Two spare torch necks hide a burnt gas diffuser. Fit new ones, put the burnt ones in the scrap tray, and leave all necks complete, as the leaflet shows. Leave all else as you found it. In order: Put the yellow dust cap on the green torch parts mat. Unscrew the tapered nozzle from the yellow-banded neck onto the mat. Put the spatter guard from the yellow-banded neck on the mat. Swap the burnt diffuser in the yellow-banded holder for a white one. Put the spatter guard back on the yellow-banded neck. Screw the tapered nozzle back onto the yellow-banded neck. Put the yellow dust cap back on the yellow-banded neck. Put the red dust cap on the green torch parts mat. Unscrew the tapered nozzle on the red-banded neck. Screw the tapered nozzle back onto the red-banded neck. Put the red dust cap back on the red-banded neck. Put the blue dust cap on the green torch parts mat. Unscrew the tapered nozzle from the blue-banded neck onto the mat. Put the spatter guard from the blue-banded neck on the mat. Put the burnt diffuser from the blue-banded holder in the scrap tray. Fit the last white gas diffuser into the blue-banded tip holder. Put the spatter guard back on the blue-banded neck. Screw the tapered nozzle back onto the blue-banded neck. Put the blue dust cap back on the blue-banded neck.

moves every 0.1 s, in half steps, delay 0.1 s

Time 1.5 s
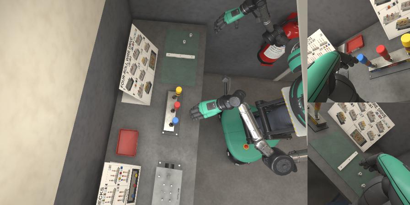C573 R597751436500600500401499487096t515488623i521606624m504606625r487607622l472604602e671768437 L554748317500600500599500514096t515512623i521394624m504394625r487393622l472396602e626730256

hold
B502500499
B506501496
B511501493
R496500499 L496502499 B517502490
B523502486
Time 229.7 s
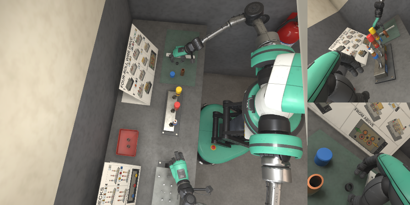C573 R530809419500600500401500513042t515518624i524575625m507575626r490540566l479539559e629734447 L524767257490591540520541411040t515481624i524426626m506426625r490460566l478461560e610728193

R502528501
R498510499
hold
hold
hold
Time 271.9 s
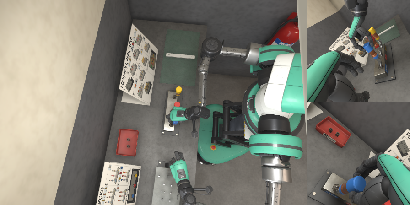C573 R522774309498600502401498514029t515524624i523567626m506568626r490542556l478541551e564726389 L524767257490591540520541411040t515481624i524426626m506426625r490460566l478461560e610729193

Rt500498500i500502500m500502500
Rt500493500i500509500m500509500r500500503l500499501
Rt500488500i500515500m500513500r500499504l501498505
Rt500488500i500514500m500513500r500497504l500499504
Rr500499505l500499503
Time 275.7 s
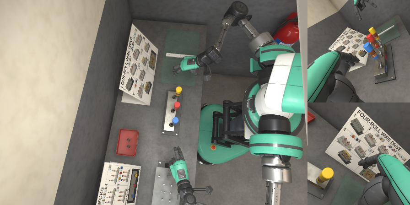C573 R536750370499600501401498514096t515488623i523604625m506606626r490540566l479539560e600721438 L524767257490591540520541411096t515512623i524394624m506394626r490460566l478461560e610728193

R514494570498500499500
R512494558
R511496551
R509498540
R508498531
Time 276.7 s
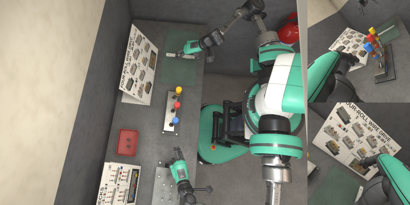C573 R540749389499600500401499514096t515488623i523604625m506606626r490540566l479539560e622722447 L524767257490591540520541411096t515512623i524394624m506394626r490460566l478461560e610728193

hold
hold
hold
hold
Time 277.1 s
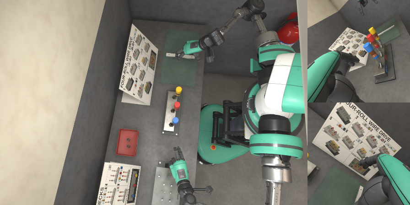C573 R540749389499600500401499514096t515488623i523604625m506606626r490540566l479539560e622722447 L524767257490591540520541411096t515512623i524394624m506394626r490460566l478461560e610728193

hold
hold
hold
hold
hold
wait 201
done
